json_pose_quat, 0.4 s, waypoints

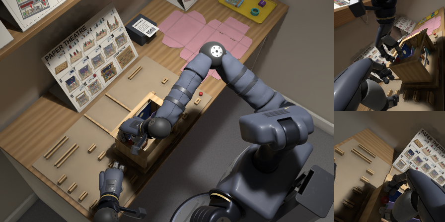R 480 110 1010, 2 4 -100, 100 1 2, 33, tips 15 20 124, 23 69 126, 6 69 125, -10 40 65, -22 40 58. L 418 243 1013, 26 -36 -90, -53 72 -44, 31, tips 15 -23 124, 24 -70 125, 6 -69 125, -10 -40 66, -21 -39 60. Base. Camera 83 539 2194, 27 -45 -85, -80 -60 7
{"right": {"position": [0.480, 0.110, 1.010], "rotation": [0.005, -0.702, -0.712, -0.021], "gripper": 0.033, "thumb": [0.015, 0.020, 0.124], "index": [0.023, 0.069, 0.126], "middle": [0.006, 0.069, 0.125], "ring": [-0.010, 0.040, 0.065], "little": [-0.022, 0.040, 0.058]}, "left": {"position": [0.418, 0.243, 1.013], "rotation": [0.070, -0.302, 0.926, -0.217], "gripper": 0.031, "thumb": [0.015, -0.023, 0.124], "index": [0.024, -0.070, 0.125], "middle": [0.006, -0.069, 0.125], "ring": [-0.010, -0.040, 0.066], "little": [-0.021, -0.039, 0.060]}, "base": [0.000, 0.000, 0.000]}

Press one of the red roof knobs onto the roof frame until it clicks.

{"right": {"position": [0.480, 0.108, 1.019], "gripper": 0.016, "thumb": [0.015, 0.029, 0.124], "index": [0.024, 0.057, 0.126], "middle": [0.006, 0.060, 0.125], "ring": [-0.010, 0.040, 0.066], "little": [-0.022, 0.039, 0.059]}, "left": {"gripper": 0.032, "middle": [0.006, -0.070, 0.125]}}
